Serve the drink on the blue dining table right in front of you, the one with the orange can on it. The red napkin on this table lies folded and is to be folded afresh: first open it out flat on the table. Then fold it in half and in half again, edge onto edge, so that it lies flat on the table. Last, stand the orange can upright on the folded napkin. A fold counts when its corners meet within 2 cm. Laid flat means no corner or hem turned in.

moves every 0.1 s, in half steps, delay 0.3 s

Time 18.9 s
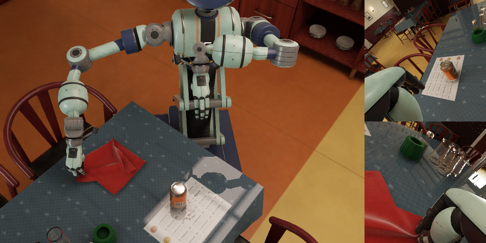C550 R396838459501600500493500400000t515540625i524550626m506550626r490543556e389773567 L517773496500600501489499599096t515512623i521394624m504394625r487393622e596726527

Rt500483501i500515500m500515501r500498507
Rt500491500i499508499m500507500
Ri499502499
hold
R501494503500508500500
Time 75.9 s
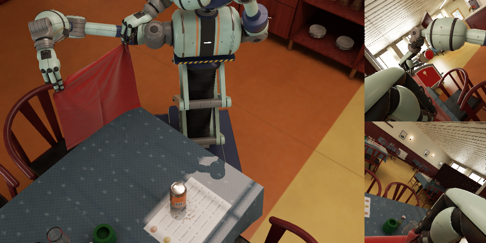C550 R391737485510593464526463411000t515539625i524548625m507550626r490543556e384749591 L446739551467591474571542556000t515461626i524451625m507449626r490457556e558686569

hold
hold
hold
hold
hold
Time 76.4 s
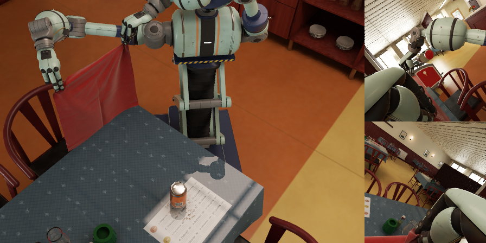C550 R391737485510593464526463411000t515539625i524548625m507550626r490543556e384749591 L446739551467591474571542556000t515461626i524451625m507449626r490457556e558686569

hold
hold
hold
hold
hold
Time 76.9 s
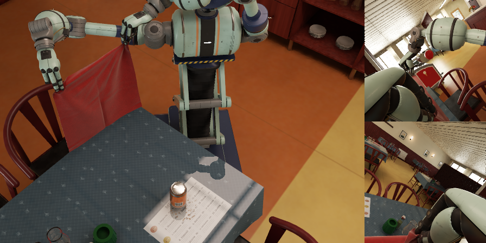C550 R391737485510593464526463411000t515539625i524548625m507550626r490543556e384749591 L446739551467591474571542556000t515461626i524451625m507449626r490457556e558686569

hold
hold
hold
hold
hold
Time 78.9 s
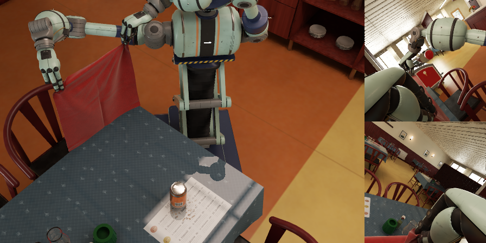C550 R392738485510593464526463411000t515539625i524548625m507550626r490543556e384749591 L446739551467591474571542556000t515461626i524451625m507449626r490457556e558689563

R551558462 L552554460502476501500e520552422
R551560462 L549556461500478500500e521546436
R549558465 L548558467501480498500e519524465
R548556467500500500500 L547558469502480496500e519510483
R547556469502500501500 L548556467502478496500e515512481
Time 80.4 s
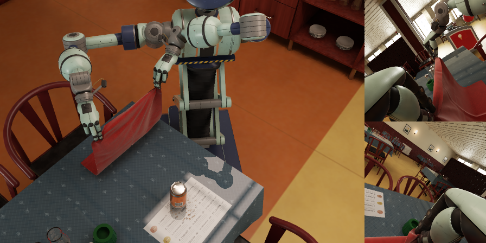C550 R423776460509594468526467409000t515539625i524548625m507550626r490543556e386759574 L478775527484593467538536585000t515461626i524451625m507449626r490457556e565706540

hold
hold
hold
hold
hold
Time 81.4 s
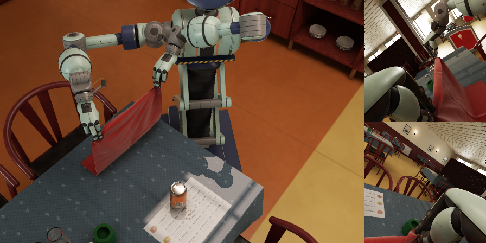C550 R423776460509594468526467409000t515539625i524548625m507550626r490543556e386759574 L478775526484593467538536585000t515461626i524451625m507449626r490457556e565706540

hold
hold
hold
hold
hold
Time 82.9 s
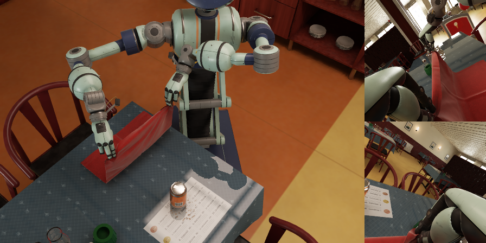C550 R438796447508596472527471408000t515539625i524548625m507550626r490543556e392773557 L494796513491597478537524590000t515461626i524451625m507449626r490457556e582735522

R542556468505500503500 L541554466505472498500
R542554468506500501500 L541552467505470498500
R541550467506500501500 L540552469507466499500
R541550467507500504500 L540552469509464500500
R540548469505502503500 L538548468507464499500e512538495
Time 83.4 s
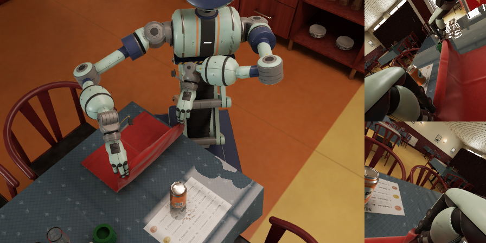C550 R450812437506598479527478406000t515539625i524548625m507550626r490543556e402783544 L506812503498599483512517598000t515461626i524451625m507449626r490457556e586745520

R539546471505502503500 L538546468506464501500e504536497
R535544473506500501500 L534544471506462501500
R534542475506500501500 L535544473506462501500
R531540476504500502500 L531540476504464500500
R529538480504500502500 L528538479504464500500
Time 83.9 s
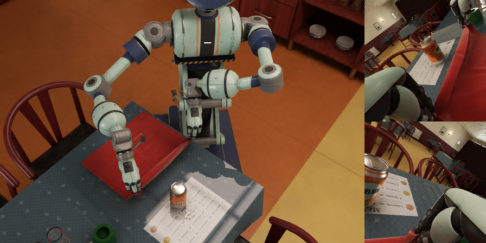C550 R460825428504599486527486405000t515539625i524548625m507550626r490543556e414789533 L516826495502600490478510597000t515461626i525451625m507449626r490457556e587754519

R526536482 L524536481504464502500
R522534485502500501500 L523534483504466502500e493532501
R514520492502500501500 L514520492502478501500
L504504497
R500496504
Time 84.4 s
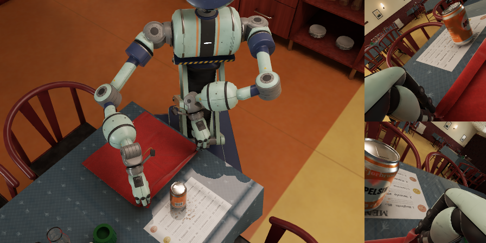C550 R468836422503599490528490404000t515539625i524548625m507550626r490543556e425793527 L524837488503600496447505585000t515461626i524451625m507449626r490457556e586764519

hold
hold
hold
R500500504 L500500504
R500502504t501512495i498497498m499497497r500499502 L500502504t501489496i498503499m499503497r500500502
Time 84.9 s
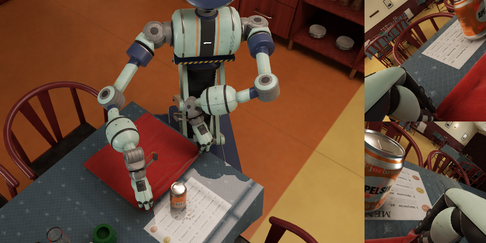C550 R468837421503599490528490404000t515539625i524548625m507550626r490543556e426793526 L525838488503600496444505583000t515461626i524451625m507449626r490457556e586764519

Rt501499498i500509501m499508499r500498506 Lt500502498i501491501m499492499r500501505
R501500503t500487499i500517501m500517499 L499502502t500513499i500486500m499483499r500502508
Rt501485499i500520500m500518500r500497507 Lt500516500i500482501m500483500r500501505
R500498504i500516499m500512501r500499505 Li499485499r500501505
Rt500494500 Li499492500r500501503
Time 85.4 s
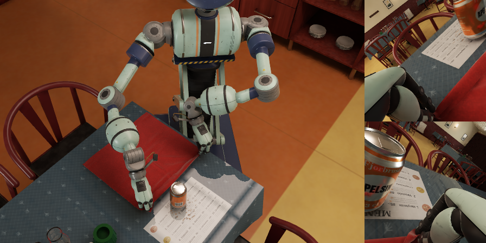C550 R468838421503599490528490404004t515537624i524554627m506558625r490542561e426793526 L525838488503600496444505583005t515463624i525445626m506442625r490459560e586765519

Ri500503500r500500502 Lr500501503
Rr500500501
hold
hold
hold
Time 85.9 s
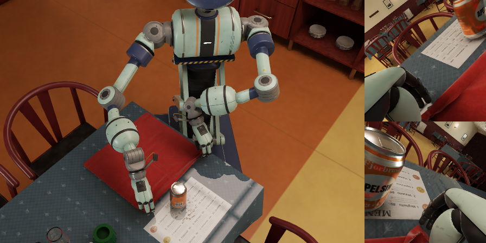C550 R468838421503599490528490404030t515524624i524569626m506569626r490540566e426793526 L525838488503600496444505583031t515476625i524430626m507430625r490460566e586765519

R500498504504500505500 L501498503498498499500
R501496503511500513500 L502500505493496496500
R503496504515500518500 L502502505489496494500
R503496504517500519500 L502502505490494493500
R500496504514500517500 L503502504493496496500
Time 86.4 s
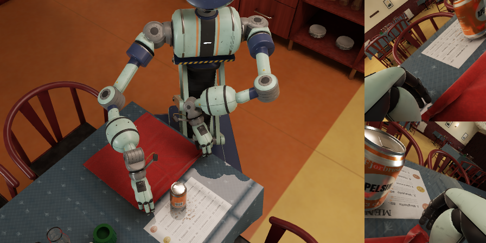C550 R468838421498600494528495404030t515524624i524569625m506569626r490540566e428792525 L525838488504600494443508582031t515476625i524430626m507430625r490460566e585765519

L501502503496498498500
R500500504 L501502503
hold
R500500504 L501500503
hold
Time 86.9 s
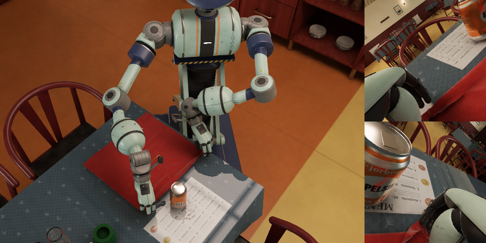C550 R468838422488599504528507404030t515524624i524569625m506569626r490540566e433789520 L525839488508599489441514580031t515476625i524430626m507430625r490460566e582766519

hold
hold
L508498493
L518498485
L524498481
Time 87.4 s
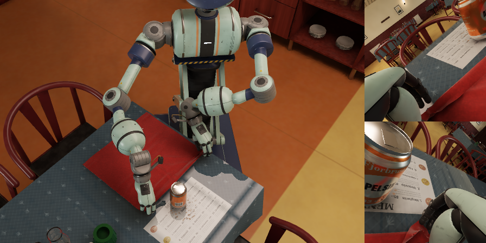C550 R468838422488599503528507404030t515524624i524569625m506569626r490540566e433789520 L525840488508599489441514580031t515476625i524430626m507430625r490460566e582766519

L526498482
L526498482
L525498484
L528498486
L528498490
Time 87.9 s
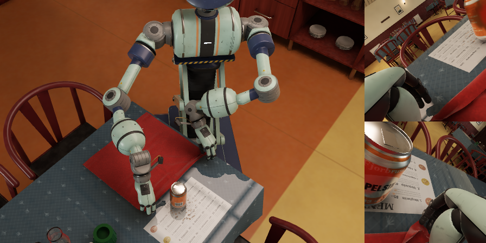C550 R468838422488599503528507404030t515524624i524569625m506569626r490540566e433789520 L531840483508599489441514580031t515476625i524430626m507430625r490460566e588765519

L518498496
hold
hold
hold
hold
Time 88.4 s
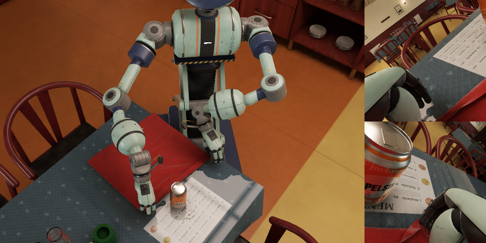C550 R468838422488599503528507404030t515524624i524569625m506569626r490540566e433789520 L537839480508599489441514580031t515476625i524430626m507430625r490460566e593764519

L501500503
L502502501
L503504499
L502504501
hold
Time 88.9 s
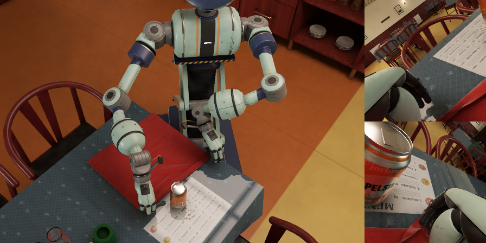C550 R468838422488599503528507404030t515524624i524569625m506569626r490540566e433789520 L537840480508599489441514580031t515476625i524430626m507430625r490460566e593765519

hold
hold
hold
L499488506499498502500
L496478511499496506500
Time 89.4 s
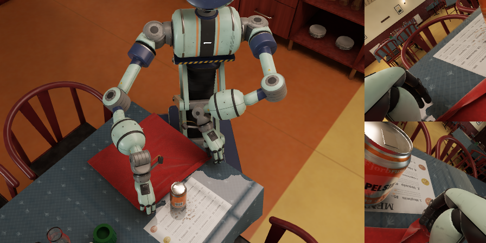C550 R468838422488599503528507404030t515524624i524569625m506569626r490540566e433789520 L537840480508599489441514580030t515476625i524430626m507430625r490460566e593765519

L486482522498492512500
L474492531497490519500
L468500533496488525500
L474504527496486525500
L484502516498490517500
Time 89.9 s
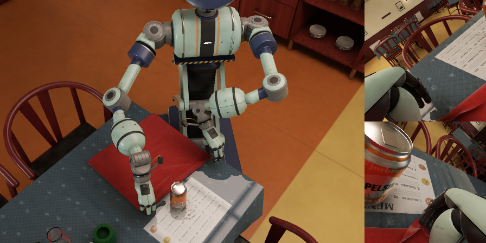C550 R468838422488599503528507404030t515524624i524569625m506569626r490540566e433789520 L534837483501599488437510577031t515476625i524430626m507430625r490460566e594765519

hold
hold
hold
R500498504498500499500 L493498508496502495500e488494498
R499498506496500498500 L489498512490502493500e474500497
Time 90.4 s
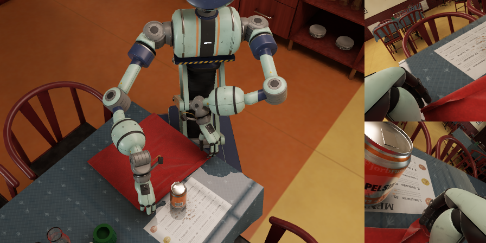C550 R468838422488599503528507404030t515524624i524569625m506569626r490540566e433789520 L529837487488598485430502572031t515476625i524430626m507430625r490460566e595769520

R499500506495500497500 L486500513e476504498
R500500504494500499500 L490504510e487506500
R500500504494500499500 L496504507e493510501
R500498504495500497500 L501506503
R500498504495500497500 L504506500
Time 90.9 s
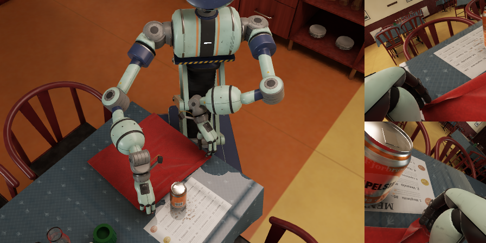C550 R468838422489599501528504404030t515524624i524569625m506569626r490540566e431790522 L527838488491598481431508572031t515476625i524430626m507430625r490460566e591768519

R499498506494500499500 L507506499
R499500506494502499500 L508504498
R502498505495500497500 L508504498
R500498504496500498500
hold
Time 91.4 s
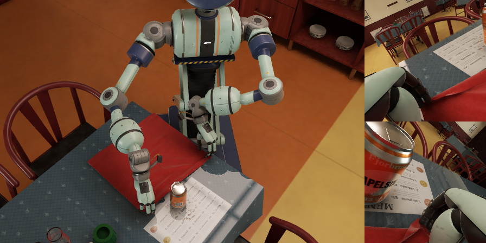C550 R467839422490599495528498404030t515524624i524569625m506569626r490540566e429792524 L528840488491598481431508572031t515476625i524430626m507430625r490460566e592770520

hold
hold
R501500503 L499500502
R501502503 L499502502
R500504504 L499504502
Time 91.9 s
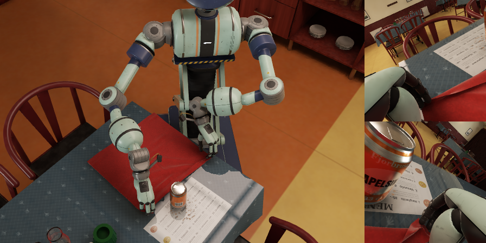C550 R467839422491599493528496404030t515524624i524569625m506569626r490540566e428792524 L529840488491598481431508572031t515476625i524430626m507430625r490460566e592770520

R500504504
R498506504 L499506502
Rt501500501
L501504503
hold
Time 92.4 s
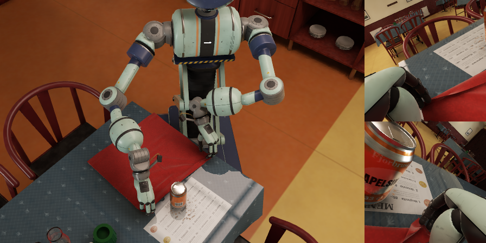C550 R468839422491599493528496404030t515524624i524569625m506569626r490540566e428792524 L529840488491598481431508572030t515476625i524430626m507430625r490460566e592770520

Lt500501500
R500508504
hold
hold
Lt499501500
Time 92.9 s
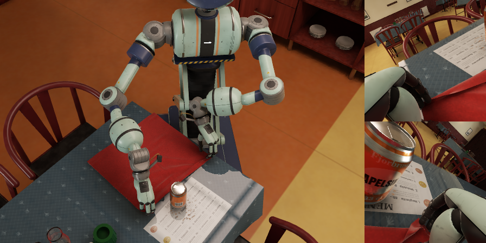C550 R468839422491599493528496404030t515524625i524569625m506569626r490540566e428792524 L529840488491598481431508572030t515475624i524430626m507430625r490460566e592770520

R499508502502500501500 L500506500502500501500
L500506500505500503500
Rt501500500
hold
hold
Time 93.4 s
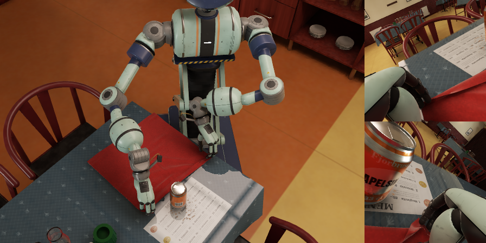C550 R468839422491599494528497404030t515524625i524569625m506569626r490540566e429792524 L529840488490598483431505572030t515475624i524430626m507431625r490460566e593770520

hold
R500508504
hold
hold
Rt501500500
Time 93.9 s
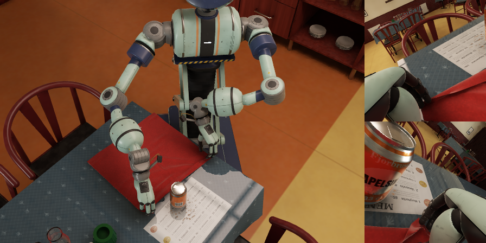C550 R468839422491599494528497404030t515524625i524569625m506569626r490540566e429792524 L529840488489598483431505572030t515475624i524430626m507431625r490460566e593770520

L500506500502502501500m499500500
R499508502503502499500t501498500i500501500m500501500 L500506500504502502500t499504500i500498499m499498500
R499508502503506499500t501497500i500502500m500502500 L503504499i500498500m499497501
R498508499502510501500 L503506499502500501500t499504501
R499508497500512500500t501494500i500505500m500503500 L503506499t499506501i500497500m500494501
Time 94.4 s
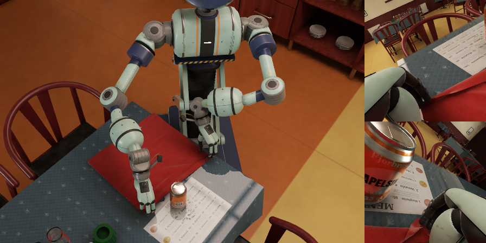C550 R467839422491599495527498404030t515524624i524569625m506570626r490540566e429792524 L529840487488598484431504573031t515476624i524430625m506431625r490460566e594770520

R499506497500512500500t501496500i500504500m500501500 L504506497i500499500m501493501
R498508499502512501500t501494500i500507500m500504500 L505506496502500501500t500508500i500496500m501490501
R498508499502512501500t501494500i500506500 L504506497t500508500m501491501
Ri500506500 L503506499t500507500m500492501
R499506502500504500500t501496500
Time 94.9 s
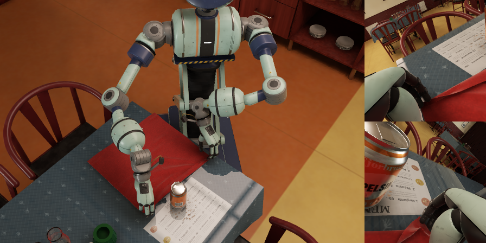C550 R467839421490599496518498402038t515520624i524573625m506573626r490540566e431792522 L529840487488598485432502573038t514480625i524427625m506427625r490460566e595770520

Lt500504500
Rt501499501i500501501 Lt500503500
R500506504t500503500i500499500m500498499 Lt501500500i500501500m500497501
Rt500510500i500496500m500495499r500500498 Lt501493499i500503499m500501500r500500499
Rt501515498i500493499m500493498r500500497 Lt501488499i500505499m500504500r500500497
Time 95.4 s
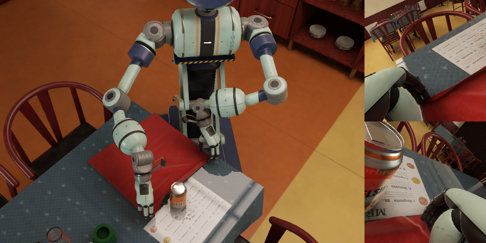C550 R467839420490599497513498401047t515515624i524579625m506576626r490540566e432792522 L530841486487598485432502573047t515485624i524424626m506422625r490460566e596770520

Rt501514498m500494499r500500497 Lt501488498i500505499m500505499
Rt501508499i500495500m500496500r500500497 Lt500493499i500504500r500500497
Rt500501500r500500497 Lt500498500m500502500r500500497
Rt499498501r500500497 Lt499501501m500501501r500500497
Rm500499500r500500497 Lt499502501r500500497
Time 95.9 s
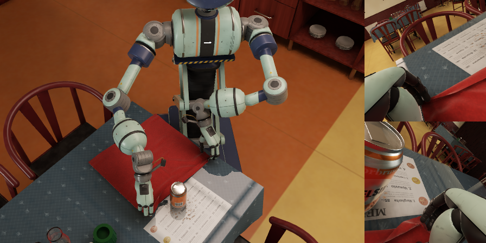C550 R467839420490599497513498401025t516530622i523572624m506568624r490540563e432792522 L530841486488598485431502573029t516473623i524430624m507427623r490460563e596770520

Rt499498501r500501499 Lr500499498
Lr500499500
Rt500498501r500501502 Lt500502500m500500501r500499502
Rm500500501r500500502
Rt500497501r500500503 Lt500503500r500500503
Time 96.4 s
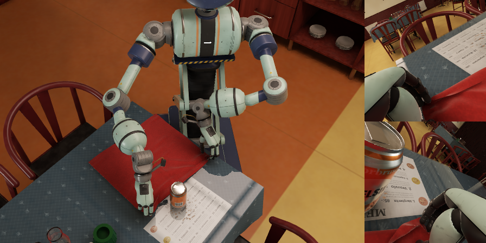C550 R467839420490599497513498401025t515529623i523571625m506567624r490541559e432792522 L530841486488598485431502573029t516473624i524431625m507428624r490459559e596770520

hold
Ri500499500m500499500r500499502 Lr500501502
Lt500501501
Rr500500501
Rr500500501 Lm500499501r500500501
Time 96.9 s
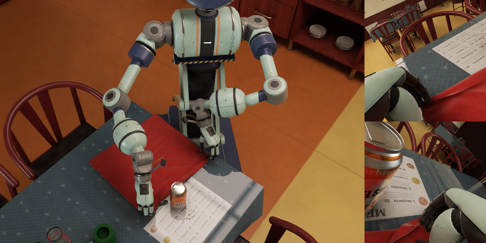C550 R467839420490599497513498401025t515529624i523570625m506566625r490541563e432792522 L530841486488598485431502573031t516476623i524431625m507429624r490459563e596770520

hold
Rt500496500i500501500m500501500 L498504504t499503500i500498501m500498501
R496508503t500490501i500506501m500508501r500500501 L496504507499498497500t499509500i500492501m500492501r500500501
R495508502t500483501i500512501m500516501r500500502 L493504508t499515500i500485500m500487501
R492508502t500483501i500514501m500516500 L494504506t500516501i500485500m499486501r500500501
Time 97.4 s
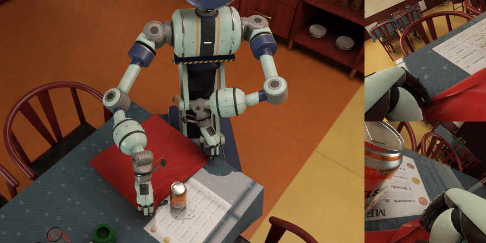C550 R467839420490599497513498401024t515528624i523570625m506566625r490540564e432792522 L530841486487598485431502573032t516476624i524430625m507428624r490460564e596770520

R492508502t500485500i500512500 L493506505500498500500t500515500m499489500r500500501
R493508501502502501500t500488499i500508499 L492506507t500513500m499492500
R495508502t500490499 L493506508502498501500t499510499m500498500
R495508502 L493506508m500501500
R493508501i501503500 L494506506
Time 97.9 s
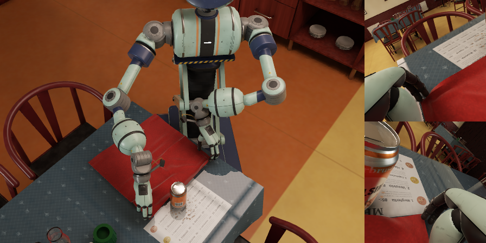C550 R466839419490599497513499401058t515510624i523584625m506584625r490540566e432792522 L528840487488598485430503572066t516493624i524413626m506411625r490460566e594771520

R493508501 L492504507t499500500m500504500
R490508501t499497501 L492504507502498501500m500501501
R490508501502502501500 L494504506t500492501i500502500m500502500r500500499
R489508503t498498501i500504501 L493506508t500487501i500505500m500504500r500500497
R493508505t499499500i500501501m500499500 L490506510502498501500t500486501i500506500m500506500
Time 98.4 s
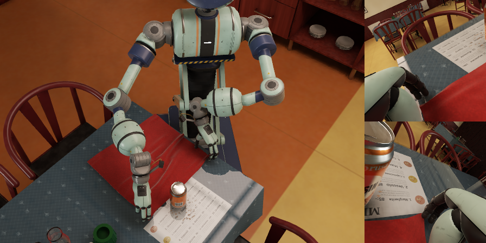C550 R465839418490599497513499401062t516507624i524584625m506584625r490540566e433791521 L527841488488598485429502571072t515499624i524413626m506411625r490460566e592771520

R490508506t500506500i499496500m500497499r500500499 L491506509t500488500i500505500m500506500r500500497
R489508503t501513500i499492500m500494499r500500497 L494506506t500493500i500504500m500505500r500500497
R491508504t501516499i499490499m500494499 L497506505t500503500i500501500m500501501
Rm500495500r500500497 Lt499503500i500501500m500502501r500499499
R498502504t500508499i500494500m500495500r500500497 L498500504t499502500i500501500r500500501
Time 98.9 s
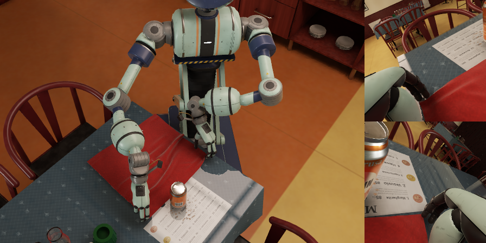C550 R463839418490599498512499401058t515509625i524583625m506581625r490540565e432791522 L525840490488598485429501570052t516485625i524420626m507417625r490460562e591772520

R498492504i500496500m500496500 L498488504m500502500r500500503
R501478503t500501500m500497500r500500497 L499476502
R501466503i500498500m500498500r500501498 L501468503t500501500i500497500m499500500r500500504
R500470504t499494501i500505501m500506501r500500506 L500474504t500505500i500493500m500496500e501484498
R500484504t499491501i500509501m500510501r500499506 L500486504t500507500i500492500m500494500
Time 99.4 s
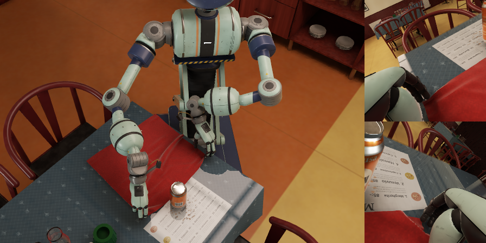C550 R462838418490599499512500401038t516521624i523574625m506574624r490540561e431790522 L525839490488598486429501570052t515487625i524421626m507419625r490459563e591771520

R500496504t500490500i500510500m500510500 L499496502
Rt500493500m500506500
Rr500500501
R499496506t500504500i500499500m500499500 Lm500501500
R496476532500492496500t500509500i500495500m500495500 L501498498502502501500t500496500i500504500m500505500
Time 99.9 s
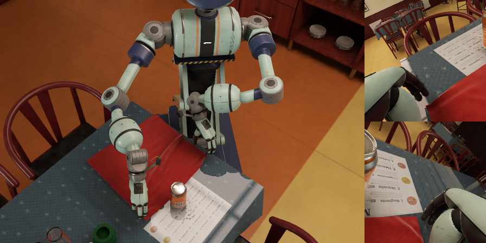C550 R462834418490599498512500401056t515512624i523582626m506583625r490540565e431789521 L525835490488598486429501570065t515493625i524413626m506413625r490459566e591768519

R491452563501484489500t500511500i500491500m500491500 L502496492504502502500t500493500i500507500m500508500
R487446582502478488500t500511500i500489500m500490500 L500494491505502503500t500490500i500510500m500510500
R489454587504476489500t500505500i500489500m500489500 L501494494505504503500t500490500i500511500m500511500
R490470590505476491500t500503500i500495500m500495500e447490542 L502498496505504503500t500490500i500511500m500511500
R491486591503478495500t500499500i501500500m500499500e451490544 L501500498t500490500i500506500m500505500
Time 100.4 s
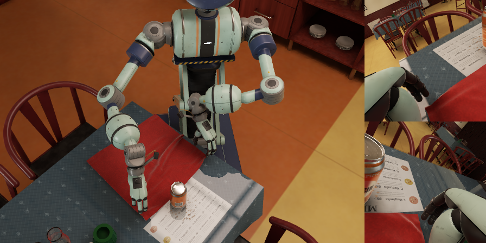C550 R461828427494600498520499402043t515519625i523577625m506577625r490540566e420788528 L525835489487598488429499571056t515489625i524418626m506419625r490459566e592768519

R492496594504478497500t500505499i500498500m500499500r500500499 L500500500502502501500t500497500i500505500m500504500
R495498597503478499500t500502500i500498500m500498500r500501500 L499498502502502501500t500496500
R497498598503480499500t500503500 Lt500496499i500504499m500504499
R498498599504480500500t500499500 L501498503502500501500t500498500i500501500m500501500
R500498600504478502500t499500500 L501500503504502502500
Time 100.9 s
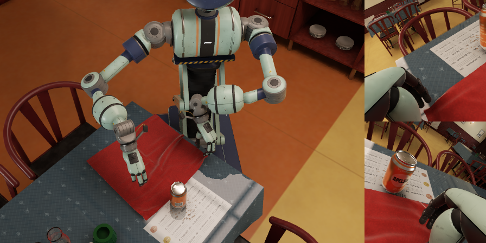C550 R459823453499600500542501409029t515525624i524569625m506569625r490540566e403785545 L525834487485598492431495573031t515477625i524431626m506431625r490459566e594768520

R500500600504478502500t500499500 Li500499500
R500500600503480499500t500501500r500499500 L501500503502502501500m500499500
R500498600503480499500 L501500503502502501500
R500498600504478502500 L501500503502502501500
R499498598504480502500 L499500502502502501500
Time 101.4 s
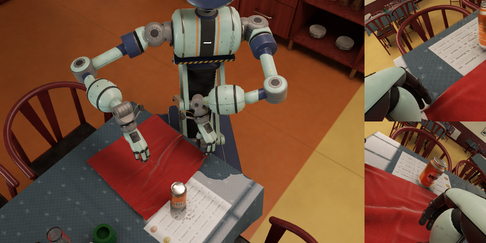C550 R459823477497600502557503418028t515525624i524568625m506569625r490541566e391776562 L525835488483598494432493573028t515475625i524432625m506432625r490459566e595768520

R498504599503482499500 L499500502502500501500
R496514603503484499500
R495526602502486501500t500499500 L500500504
R496538596502488501500 L500502504
R497554576502490501500 L501514503
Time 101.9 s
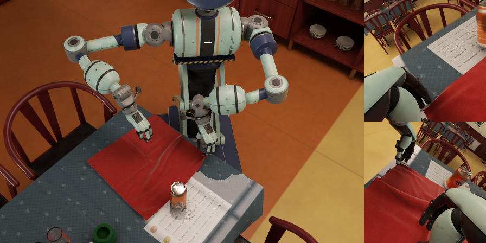C550 R459825506496600504572505431027t515526624i524568625m506569625r490540566e385759578 L525835487483598496433491574028t515475625i524432625m506432625r490459566e596768520

R497564551502492501500 L499524502
R498548529 L499520502
R499520511
L501500503
hold
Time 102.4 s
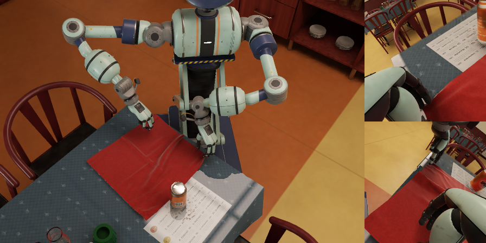C550 R458837523495600504577507437028t515525624i524568625m506568625r490540566e384751584 L525839488483598496433491574028t515475625i524432625m506432625r490459566e595771520

hold
hold
R498502504 L499502502
R500504504
R500504504 L499502502
